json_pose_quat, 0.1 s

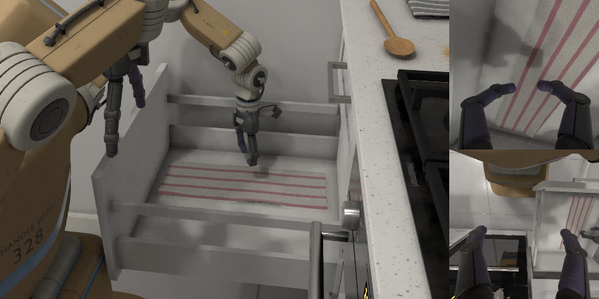R 285 54 834, -3 0 -100, 0 100 0, 126, tips 0 -74 146, 0 74 147. L 430 492 488, -1 0 -100, 43 -90 0, 33, tips 0 29 133, 0 -20 128. Camera 543 -623 1245, -13 83 -55, 99 15 0
{"right": {"position": [0.285, 0.054, 0.834], "rotation": [0.015, 0.000, -1.000, -0.001], "gripper": 0.126, "thumb": [0.000, -0.074, 0.146], "index": [0.000, 0.074, 0.147]}, "left": {"position": [0.430, 0.492, 0.488], "rotation": [0.001, -0.976, -0.219, 0.003], "gripper": 0.033, "thumb": [0.000, 0.029, 0.133], "index": [0.000, -0.020, 0.128]}}

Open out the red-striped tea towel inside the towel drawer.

{"left": {"position": [0.430, 0.495, 0.485], "rotation": [0.001, -0.989, -0.151, 0.001], "gripper": 0.039, "thumb": [0.000, 0.028, 0.130], "index": [0.000, -0.027, 0.130]}}
